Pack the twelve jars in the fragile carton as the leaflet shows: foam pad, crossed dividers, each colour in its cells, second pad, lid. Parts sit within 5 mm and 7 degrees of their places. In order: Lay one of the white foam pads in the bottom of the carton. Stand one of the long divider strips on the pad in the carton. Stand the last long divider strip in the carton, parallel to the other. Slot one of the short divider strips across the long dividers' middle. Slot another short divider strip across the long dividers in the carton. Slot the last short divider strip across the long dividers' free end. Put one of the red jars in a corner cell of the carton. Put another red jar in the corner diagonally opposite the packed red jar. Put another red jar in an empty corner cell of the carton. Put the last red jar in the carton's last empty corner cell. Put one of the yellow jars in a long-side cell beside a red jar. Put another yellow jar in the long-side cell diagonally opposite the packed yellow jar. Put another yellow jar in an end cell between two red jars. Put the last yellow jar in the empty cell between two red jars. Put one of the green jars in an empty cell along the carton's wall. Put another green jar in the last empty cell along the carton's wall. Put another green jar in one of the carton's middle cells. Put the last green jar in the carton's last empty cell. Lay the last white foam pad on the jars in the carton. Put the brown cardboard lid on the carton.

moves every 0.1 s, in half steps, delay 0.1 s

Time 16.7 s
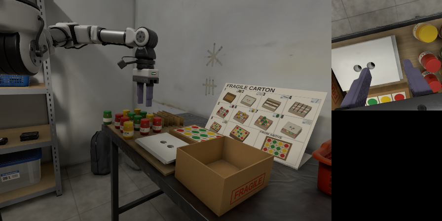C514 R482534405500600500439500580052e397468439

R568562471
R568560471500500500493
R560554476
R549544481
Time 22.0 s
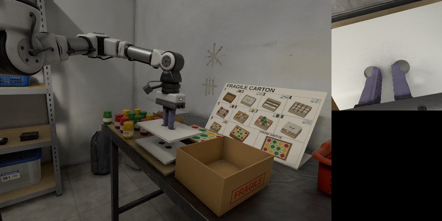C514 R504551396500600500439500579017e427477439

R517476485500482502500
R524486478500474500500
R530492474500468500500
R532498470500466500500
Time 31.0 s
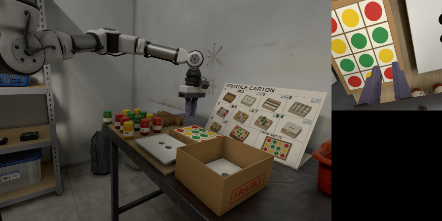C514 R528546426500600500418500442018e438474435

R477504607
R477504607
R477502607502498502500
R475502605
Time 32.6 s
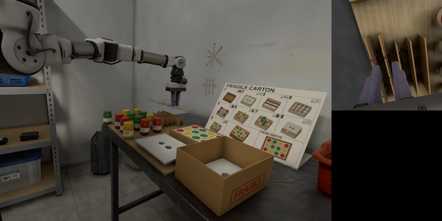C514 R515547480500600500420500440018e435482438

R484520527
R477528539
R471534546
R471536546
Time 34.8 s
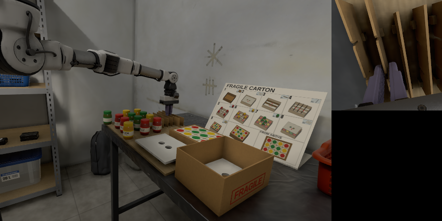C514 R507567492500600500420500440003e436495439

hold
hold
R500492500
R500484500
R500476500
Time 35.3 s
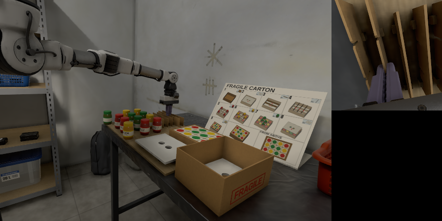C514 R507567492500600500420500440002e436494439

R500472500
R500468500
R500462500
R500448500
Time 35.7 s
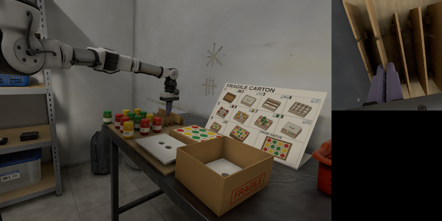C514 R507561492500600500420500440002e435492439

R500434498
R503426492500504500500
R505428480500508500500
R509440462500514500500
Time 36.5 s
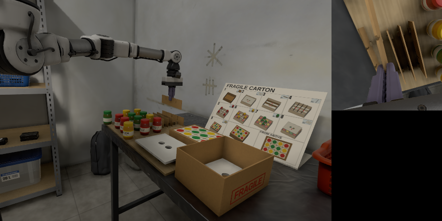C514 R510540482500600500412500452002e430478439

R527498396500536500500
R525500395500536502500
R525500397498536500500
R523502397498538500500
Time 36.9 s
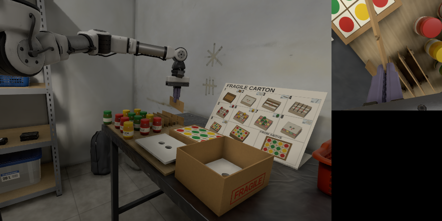C514 R516539461500600501403500475002e428474438

R521500399498538500500
R525500397500538500500
R527502400500536500500
R527504398500536500500
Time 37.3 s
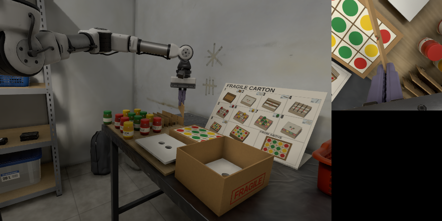C514 R520539441500600500400500501002e430473437

R527500400498536500500
R527498398498538500500
R527498400500538500500
R525502397500536500500
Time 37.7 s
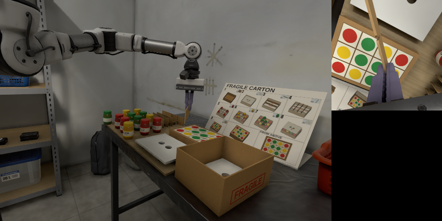C514 R526539420500600500404500527002e437472435

R525502395500536500500
R525500395498538500500
R523500395500538500500
R523500399500536500500
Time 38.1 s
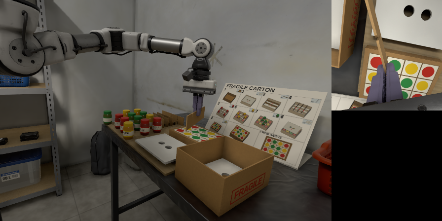C514 R531539399500600500414500551002e447473431

R523500401500536500500
R525500401498538500500
R525500403500536500500
R522502413500530500500
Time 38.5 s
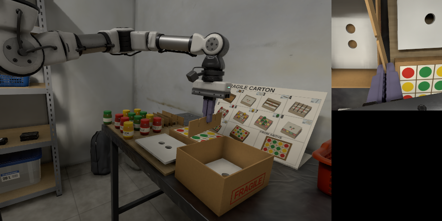C514 R536539379500600500430500571002e458473425

R517504429500524500500
R509512455498516500500
R506518476500508500500
R503520492500504500500
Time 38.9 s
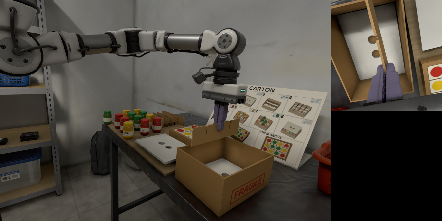C514 R540540365500600500443500582002e467475418

R502518496
R500512498
hold
hold
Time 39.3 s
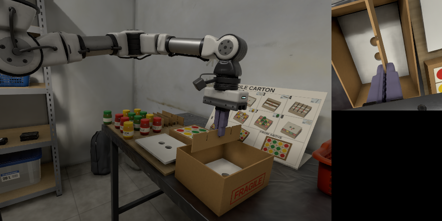C514 R540544363500600500445500583002e468477417

hold
R500504500
R500508500
R500510500
R502510500
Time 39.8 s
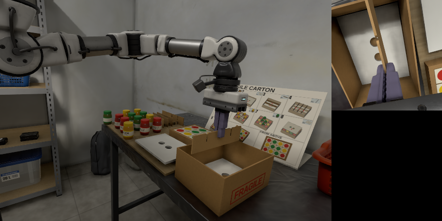C514 R540545363500600500445500583002e468477417

R500510500
R500510500
R500516500
R500522500
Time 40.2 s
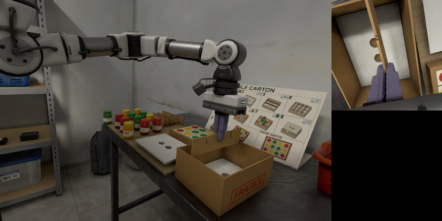C514 R540547363500600500445500583002e468478417

R500528500
R500528500
R500528500
R502528500
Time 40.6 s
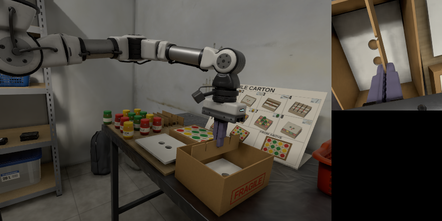C514 R540552363500600500445500583002e469481418

R502530500
R502530500
R500530500
R498528498
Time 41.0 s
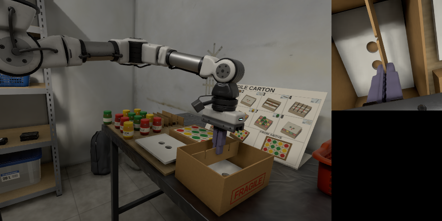C514 R541558363500600500445500583002e470484417

R498528500
R498526500
R500524500
R500520500
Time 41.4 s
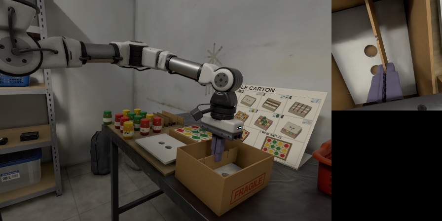C514 R540564363500600500445500583002e470486417

hold
hold
R500500500
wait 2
R500500502
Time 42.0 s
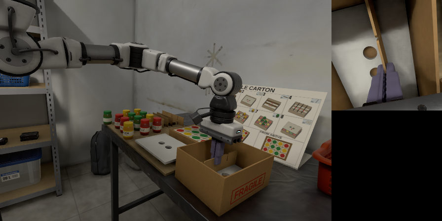C514 R540566363500600500445500583002e470488417

R500502502
hold
R500502500
R500502500
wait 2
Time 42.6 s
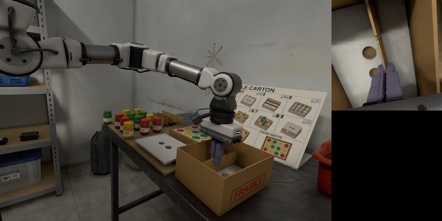C514 R540566364500600500445500583002e470488417

R500502500500500500516
hold
hold
hold
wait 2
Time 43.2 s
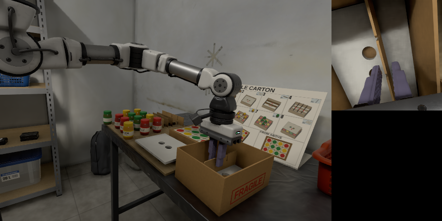C514 R540567364500600500445500583018e470488417

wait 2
R500490500
R500478500
R500466500
R500458500
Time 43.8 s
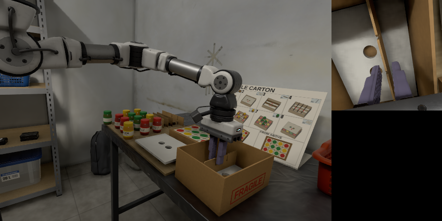C514 R540564363500600500445500583018e470487418

R502448500
R502438502
R499432510500498500500
R495434520500492500500
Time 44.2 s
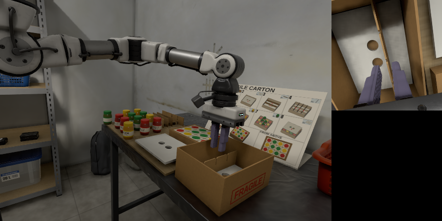C514 R540553364500600500445500583018e469482418

R489456549500482500500
R483480579500472500500
R477500603500464502500
R477504609500462502500
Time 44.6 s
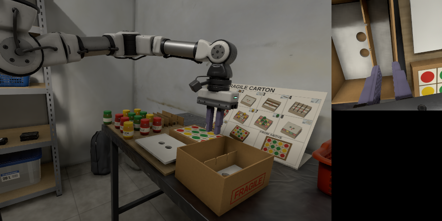C514 R538545375500600500433500575018e463477422

R476508611500462500500
R476508611500462500500
R478506611500462500500
R480504611500462500500
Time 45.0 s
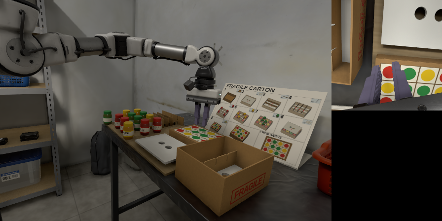C514 R533547397500600500416500554018e451477430

R480504611500460500500
R478504611500460500500
R481506609500462500500e463496515
R481506609502462500500
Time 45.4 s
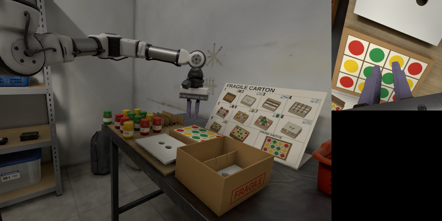C514 R529547420500600499404500529018e441478435

R481506609502462500500
R476506611500462500500
R478506613500462500500
R480506613500462500500
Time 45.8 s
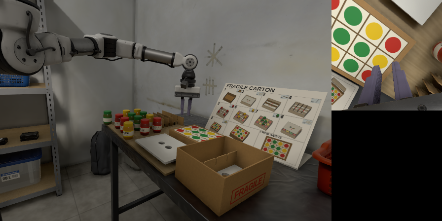C514 R524549442500600499400500503018e435478437

R482504611502462500500
R480502611502462500500
R481502609502462500500
R479506609500462500500
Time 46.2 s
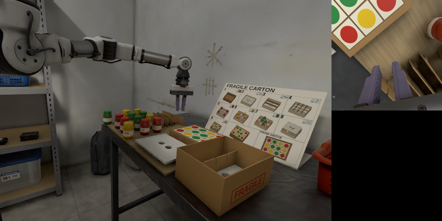C514 R520549464500600500403500477018e434481438

R479508609500462500500
R479510607502462500500
R481510595502466500500
R487512579502472500500
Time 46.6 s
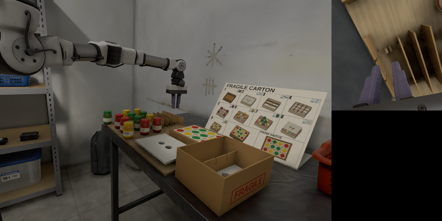C514 R515551486500600499412500452018e439485437

R490516553502482500500
R494522532502488500500
R497524518502494500500
R499526512502496500500
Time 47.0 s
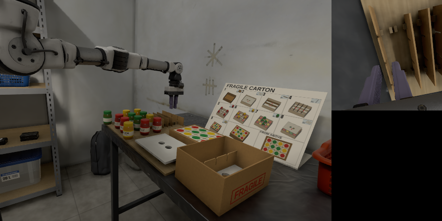C514 R513554496500600500419500441018e447491434

R500532506
R502536502
R502536502500500500500
R502538500
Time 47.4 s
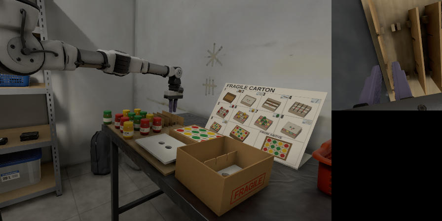C514 R513561497500600500420500440018e449494433

R500534500
R500526500
R500514500
hold
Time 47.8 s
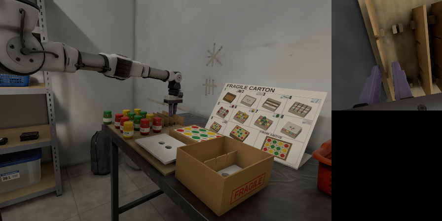C514 R513567497500600500420500440018e451498432

R500500500
hold
hold
R500500500500500500482
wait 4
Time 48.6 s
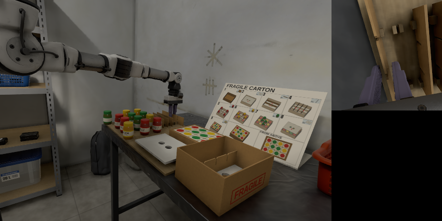C514 R513567497500600500420500440015e451499432

hold
hold
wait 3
R500492500
R500482500
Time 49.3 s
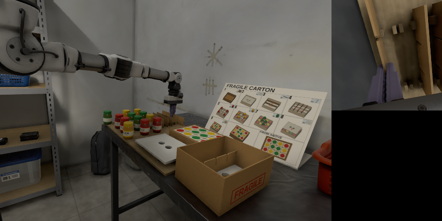C514 R513567497500600500420500440002e451499432

R500474502
R498472502
R500468502
R500460500
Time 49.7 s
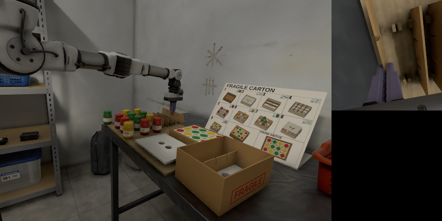C514 R513562497500600500420500440002e450496432

R502444500
R502430496
R505424488500504500500
R506430474500508500500
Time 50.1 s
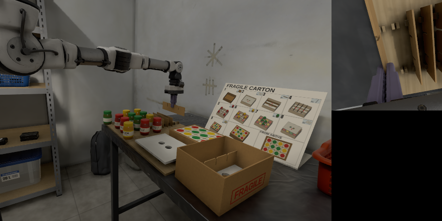C514 R514550497500600500420500440002e450491433

R509444457498514500500
R512458437498520500500
R518474417500526500500
R521486403500532500500
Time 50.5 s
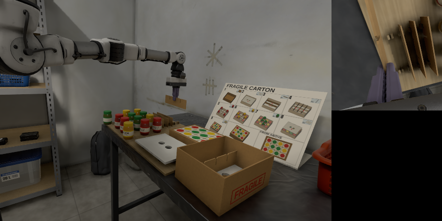C514 R516540487500600500414500450002e443482435

R521496395498534500500
R523500393498534500500
R525500395498534500500
R527502394498534500500
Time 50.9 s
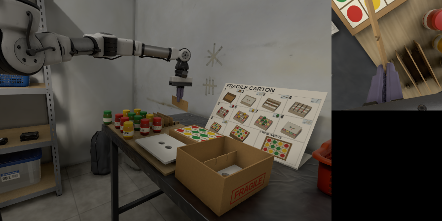C514 R520539466500600501404500471002e435477437

R525502393498534500500e506484494
R523502391500534500500
R523500391500534500500
R523502393498534500500
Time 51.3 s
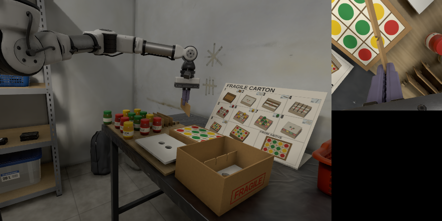C514 R525539445500600501400500494002e435474436

R523502395498534500500
R521504395500534500500
R523502393500534500500
R525500395500534500500
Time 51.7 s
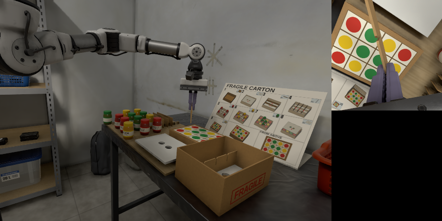C514 R530540424500600501402500518002e440473434

R525498393498534500500
R524498389498534500500
R524500389500534500500
R523500393500534500500
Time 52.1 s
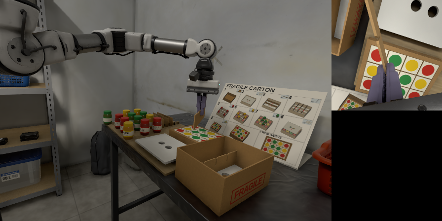C514 R535539402500600500409500541002e448473431

R523502395500534500500
R523502395500534500500
R523502393500534500500
R525500395500534500500
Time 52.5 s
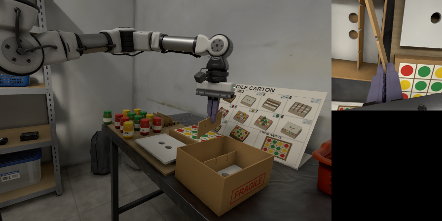C514 R540540381500600500421500561002e459473424

R525500397498534500500
R523500401498534500500
R518500413500528500500
R515502429500522500500
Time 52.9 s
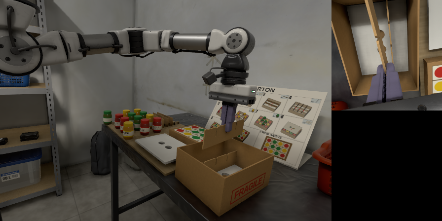C514 R545540360500600500438500578002e470475415

R511508455500514500500
R506516476500508500500
R503520492
R502520496
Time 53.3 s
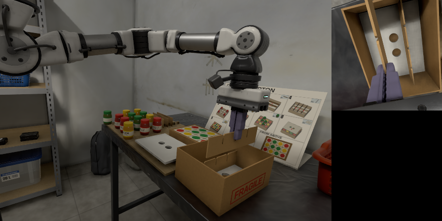C514 R547542352500600500445500583002e476476408

R502514500
hold
hold
hold
hold
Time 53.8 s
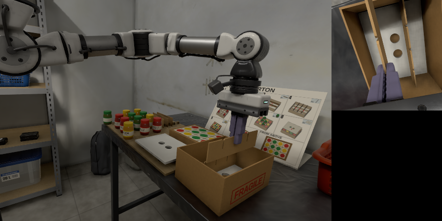C514 R547544352500600500445500583002e477478408

R500500502
R502502502
R502504502
R502506502
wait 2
